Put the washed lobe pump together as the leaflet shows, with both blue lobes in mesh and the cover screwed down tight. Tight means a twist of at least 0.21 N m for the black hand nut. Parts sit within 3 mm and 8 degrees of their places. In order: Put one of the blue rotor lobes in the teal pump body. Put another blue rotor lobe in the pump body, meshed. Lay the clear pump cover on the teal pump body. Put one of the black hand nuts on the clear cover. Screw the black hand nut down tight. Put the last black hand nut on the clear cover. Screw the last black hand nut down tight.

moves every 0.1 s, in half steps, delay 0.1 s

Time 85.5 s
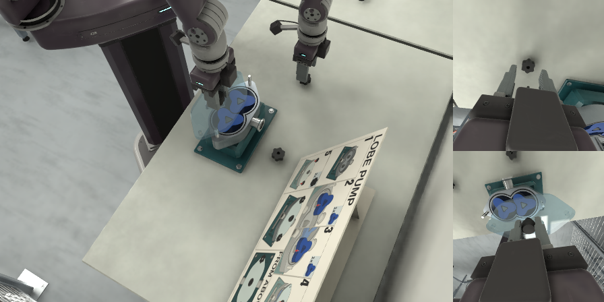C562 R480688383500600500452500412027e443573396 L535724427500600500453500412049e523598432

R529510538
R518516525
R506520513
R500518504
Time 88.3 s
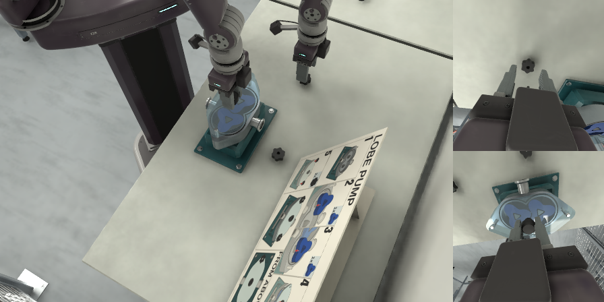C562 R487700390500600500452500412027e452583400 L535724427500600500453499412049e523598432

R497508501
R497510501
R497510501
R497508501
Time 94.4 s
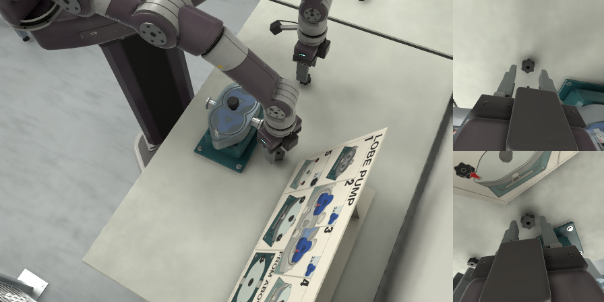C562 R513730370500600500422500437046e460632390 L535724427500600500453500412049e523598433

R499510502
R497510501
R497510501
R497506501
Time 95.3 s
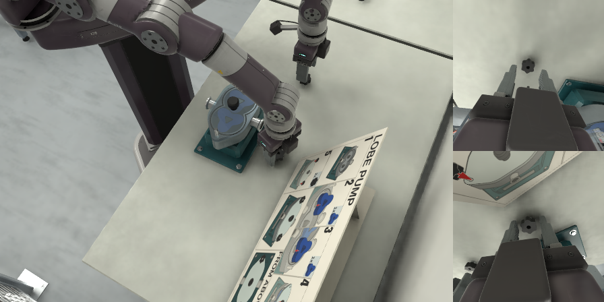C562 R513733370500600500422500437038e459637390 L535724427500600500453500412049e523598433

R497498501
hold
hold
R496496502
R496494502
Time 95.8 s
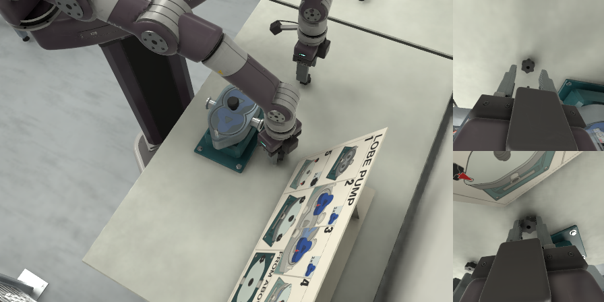C562 R513733370500600500422500437032e459637390 L535724427500600500453500412049e523598433

R497490501
R497486501
R497480501
R496476502
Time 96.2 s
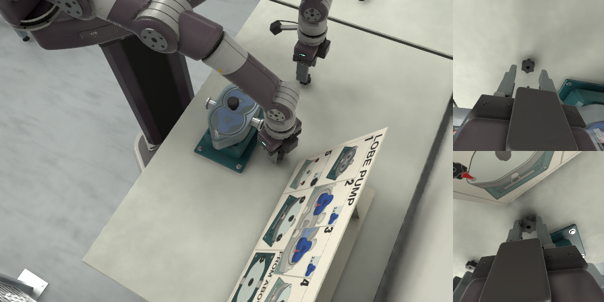C562 R513732370500600500422500437032e459635390 L535724427500600500453500412049e523598433

R496472502
R496470502
R497464501
R497460501
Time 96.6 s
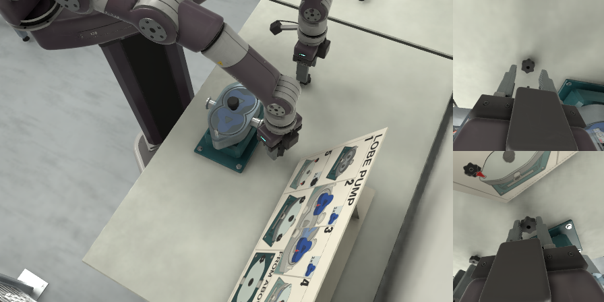C562 R513727370500600500422500437032e460629390 L535724427500600500453500412049e523598433

R497456501
R496452502
R496448502
R497446501500498500500
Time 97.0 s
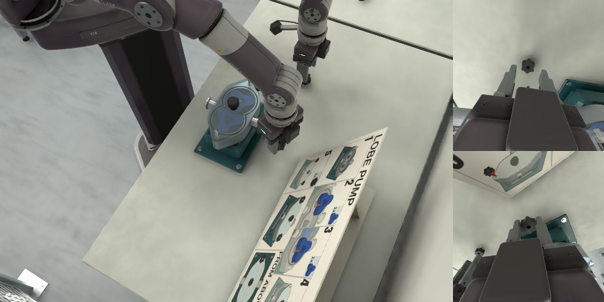C562 R513718370500600500422500437032e460620390 L535724427500600500453500412049e523598433

R496448500500486500500
R496448500500476500500
R496446502500468500500
R495446501499464502500
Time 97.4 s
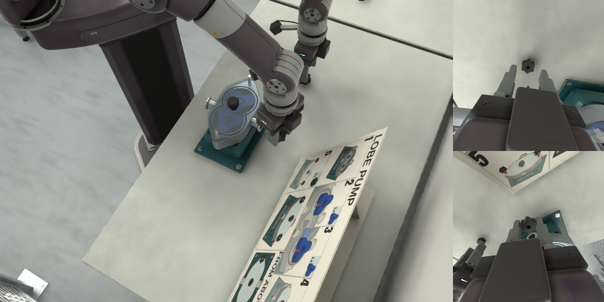C562 R513708370501600500429501430032e459610390 L535724427500600500453499412049e523598433

R487448502499462502500
R480452502500462500500
R467460504500462500500
R459470504501462503500
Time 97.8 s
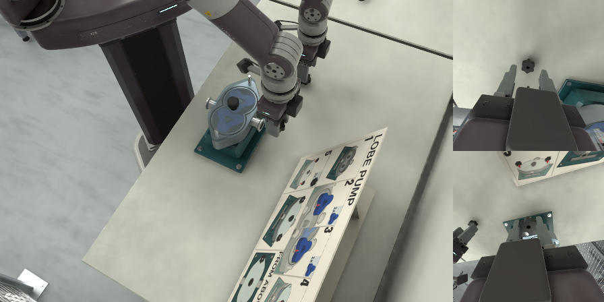C562 R511697370501600500450500413032e457600391 L535724427500600500453499412049e523598433

R451480504501464503500
R447488504500464500500
R444494504500462500500
R445496503500462500500
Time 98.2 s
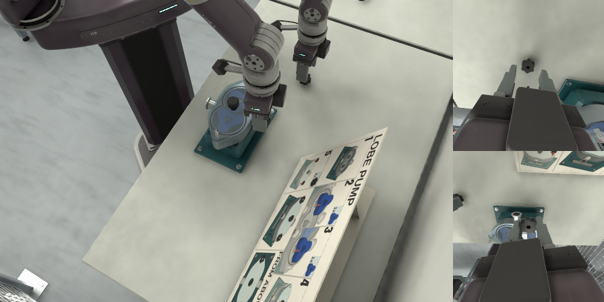C562 R502693370501600500476500403032e453590391 L535724427500600500453499412049e523598433

R447498504499462502500
R447498504499464502500
R447498504499464502500
R450498503500466500500
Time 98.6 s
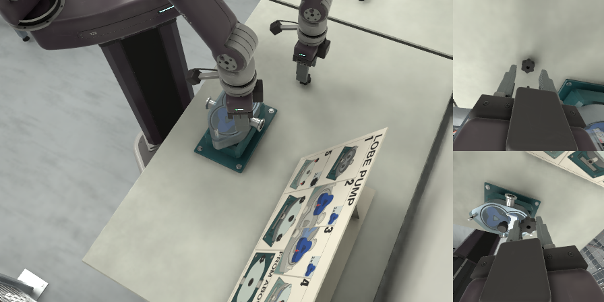C562 R491693371501600500503500400032e448583390 L535724427500600500453499412049e523598433

R454500503500468500500
R459500504502472501500
R463502504501474503500
R467504504499478502500
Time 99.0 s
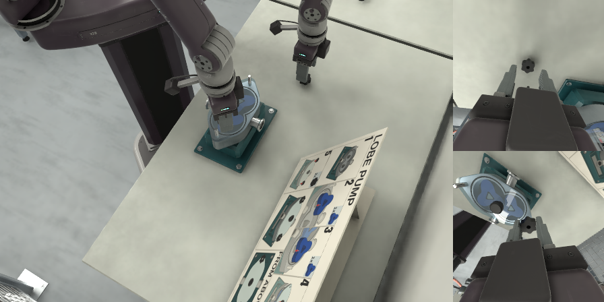C562 R482693371501600500527500404032e444579389 L535724427500600500453499412049e523598433

R475508504500482500500
R482512503500486500500
R490512501
R495512501
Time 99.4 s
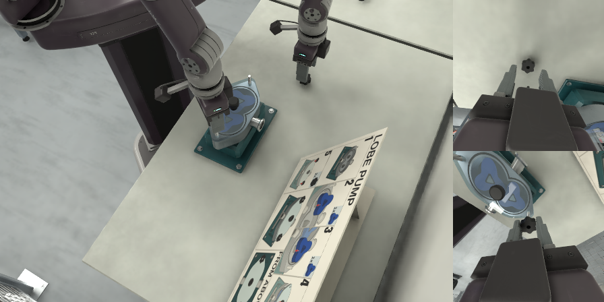C562 R477695372500600500540500408032e443579389 L535724427500600500453499412049e523598433

R499508502
hold
hold
hold
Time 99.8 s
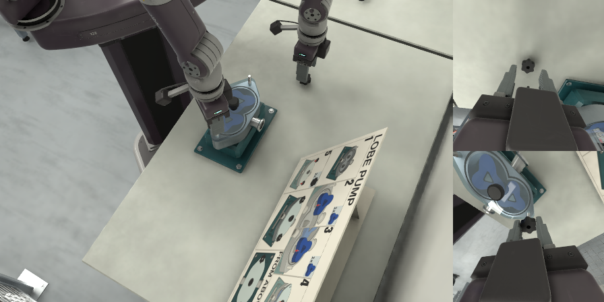C562 R477697372500600500541500409032e444580388 L535724427500600500453500412049e523598433

R497500501
R497504501
R497506501
R497506501
R497506501
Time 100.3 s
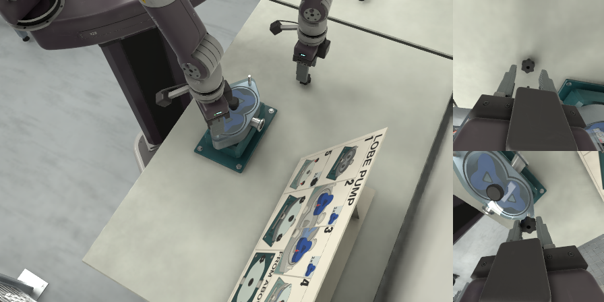C562 R477698372500600500541500409032e444581388 L535724427500600500453500412049e523598433

R497504501
R497504501
R497504501
R497504501
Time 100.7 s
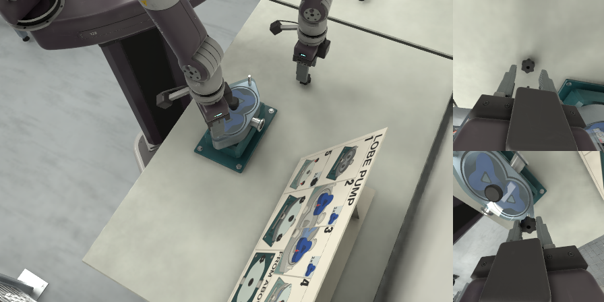C562 R477700372500600500541500409032e445582388 L535724427500600500453500412049e523598433

R497502501
R497502501
R496502502
R496504502
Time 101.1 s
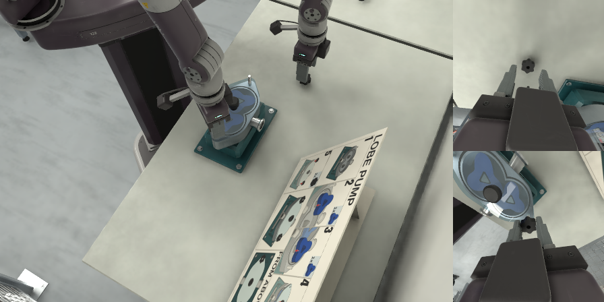C562 R477700371500600500541500409032e445583388 L535724427500600500453500412049e523598433

hold
R497502501
R497502501
R497502501
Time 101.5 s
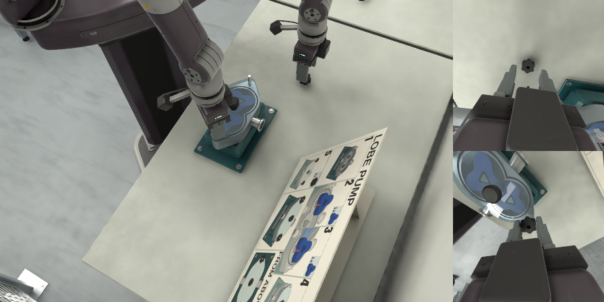C562 R477701372500600500541500409032e446583388 L535724427500600500453500412049e523598433

R497502501
R497504501
hold
R499502502
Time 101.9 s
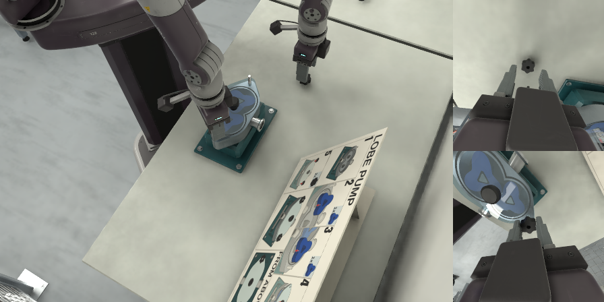C562 R476702371500600500541500409032e446584387 L535724427500600500453500412049e523598433

R499502502
R497504501
R497504501
R497504501
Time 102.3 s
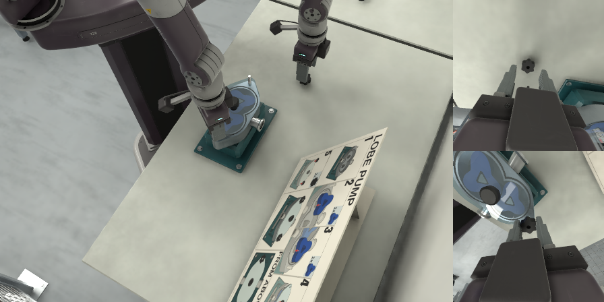C562 R477703371500600500541500409032e446585387 L535724427500600500453500412049e523598433

R497502501
R497502501
R497504501
R497498501
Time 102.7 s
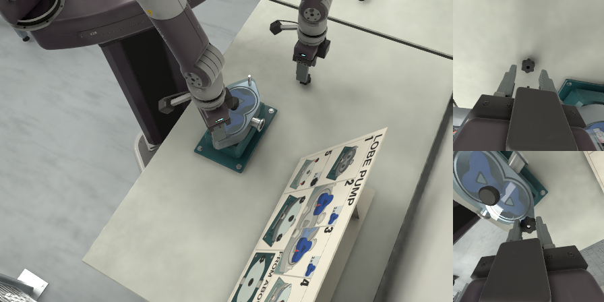C562 R477704372500600500541500409032e447586387 L535724427500600499453499412049e523598433

hold
hold
hold
hold
hold
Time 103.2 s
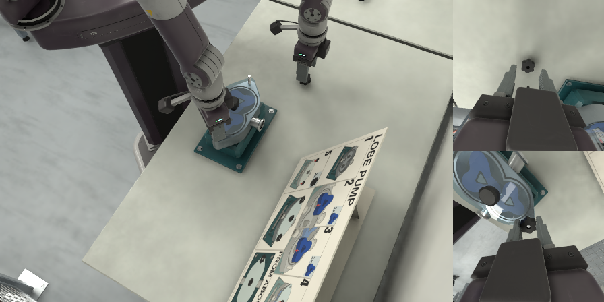C562 R477704372500600500541500409032e447585387 L535724427500600500453499412049e523598433

R497498501500500500505
hold
hold
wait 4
R497498501498506499500
